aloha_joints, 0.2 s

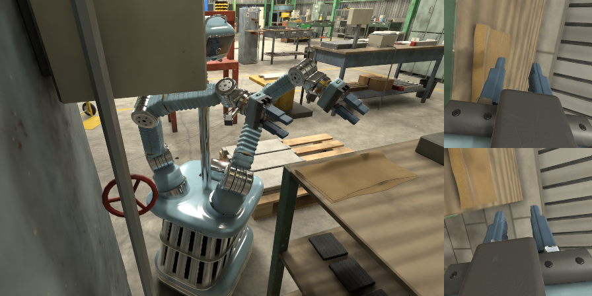R joints -48 41 58 75 -84 41 -29, 217 404 1028, 33 92 -23, 18 18 97, 36. L joints 21 -55 -9 98 -57 65 101, 29 582 1028, 25 86 -45, 35 35 87, 36. Torso joints 248. Camera 860 537 1311, -78 -39 -48, -45 89 -1
[0.367, -0.963, -0.152, 1.719, -1.001, 1.131, 1.768, 0.38, -0.834, 0.711, 1.004, 1.314, -1.458, 0.711, -0.499, 0.38, 0.248]

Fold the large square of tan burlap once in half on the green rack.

[0.388, -1.009, -0.115, 1.728, -0.975, 1.178, 1.745, 0.38, -0.791, 0.652, 1.044, 1.393, -1.446, 0.725, -0.466, 0.38, 0.248]
